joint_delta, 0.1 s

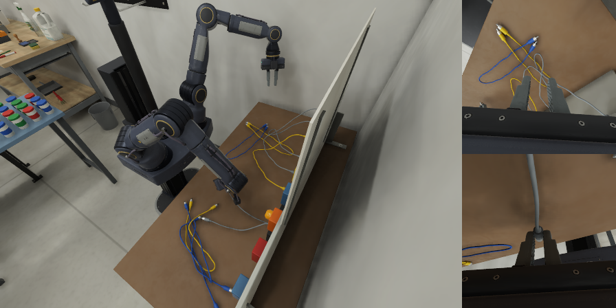R joints -21 59 -22 90 24 71 -155, 389 -53 842, -56 32 -77, -51 -86 0, 12. L joints 80 12 49 87 -9 74 -89, 379 464 1057, 17 -25 -95, 83 55 0, 25. Torso joints 513. Base. Camera 753 -469 1652, -39 53 -76, 85 53 -6

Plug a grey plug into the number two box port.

R491468497509535499553488 B500500500
